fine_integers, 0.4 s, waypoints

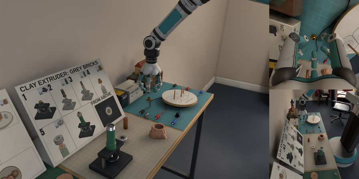R 686 -116 71, 0 -1 -100, -69 72 0, 43, tips 0 -30 146, 29 -9 146, 17 24 146, -17 24 146, -28 -9 146. Camera 356 998 584, 32 -85 -41, -93 -36 2
68626,-11627,7149,11703,-29114,74,4310,0,-2971,14618,2880,-926,14640,1741,2366,14629,-1746,2386,14646,-2815,-922,14648

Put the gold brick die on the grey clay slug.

68678,-11551,6416,11539,-29182,9,3361,0,-2571,14619,2480,-826,14640,1398,1971,14631,-1446,1986,14647,-2314,-734,14650
